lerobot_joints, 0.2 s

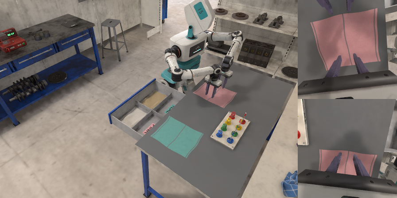R joints 92 40 -89 103 -88 92 -31, 455 -169 906, 0 0 -100, -100 -7 0, 48. L joints 108 11 -109 90 108 -76 -12, 443 4 906, 0 0 -100, -100 -7 0, 48. Torso joints 321. Base. Camera 1101 -1389 2052, -56 48 -67, 66 75 -2
{"right_j1.pos": 92.0, "right_j2.pos": 40.1, "right_j3.pos": -89.1, "right_j4.pos": 102.7, "right_j5.pos": -88.0, "right_j6.pos": 92.0, "right_j7.pos": -31.2, "right_grip.pos": 38, "left_j1.pos": 107.8, "left_j2.pos": 10.7, "left_j3.pos": -108.6, "left_j4.pos": 90.1, "left_j5.pos": 108.1, "left_j6.pos": -75.5, "left_j7.pos": -11.9, "left_grip.pos": 38, "t1.pos": 321.1, "forward.pos": 0.0, "left.pos": 0.0, "turn_left.pos": 0.0}

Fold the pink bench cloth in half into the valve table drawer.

{"right_j1.pos": 90.6, "right_j2.pos": 38.7, "right_j3.pos": -89.8, "right_j4.pos": 103.3, "right_j5.pos": -89.4, "right_j6.pos": 90.6, "right_j7.pos": -30.3, "right_grip.pos": 38, "left_j1.pos": 107.0, "left_j2.pos": 12.6, "left_j3.pos": -109.7, "left_j4.pos": 93.0, "left_j5.pos": 106.5, "left_j6.pos": -74.0, "left_j7.pos": -10.0, "left_grip.pos": 38, "t1.pos": 321.1, "forward.pos": 0.0, "left.pos": 0.0, "turn_left.pos": 0.0}
